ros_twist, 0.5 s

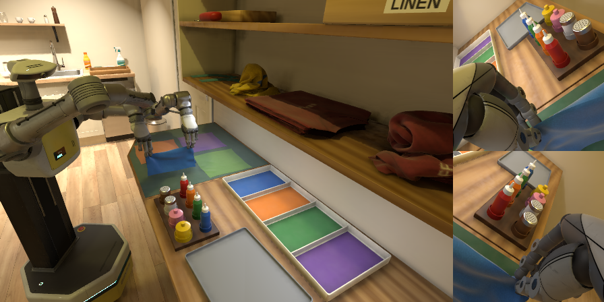R 513 3 151, 1 -1 -100, 49 -87 1, 0, tips 18 45 135, 25 59 135, 6 55 136, -11 47 60. L 690 103 151, 0 0 -100, -49 87 -1, 0, tips 18 -45 133, 25 -61 135, 7 -60 135, -11 -46 60. Base. Camera 896 -1007 699, -1 89 -46, 100 3 2

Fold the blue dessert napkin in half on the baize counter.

right_twist: {linear: {x: 0.001, y: -0.001, z: -0.002}, angular: {x: 0.00, y: 0.00, z: 0.00}}
right_gripper: {position: 0.000}
right_thumb: {thumb_x: 0.000, thumb_y: 0.000, thumb_z: 0.000}
right_index: {index_x: 0.000, index_y: 0.000, index_z: 0.000}
right_middle: {middle_x: 0.000, middle_y: 0.000, middle_z: 0.000}
right_ring: {ring_x: 0.000, ring_y: 0.000, ring_z: 0.000}
left_twist: {linear: {x: 0.000, y: 0.000, z: 0.000}, angular: {x: 0.00, y: 0.00, z: 0.00}}
left_gripper: {position: 0.000}
left_thumb: {thumb_x: 0.000, thumb_y: 0.000, thumb_z: 0.000}
left_index: {index_x: 0.000, index_y: 0.000, index_z: 0.000}
left_middle: {middle_x: 0.000, middle_y: 0.000, middle_z: 0.000}
left_ring: {ring_x: 0.000, ring_y: 0.000, ring_z: 0.000}
cmd_vel: {linear: {x: 0.000, y: 0.000}, angular: {z: 0.000}}
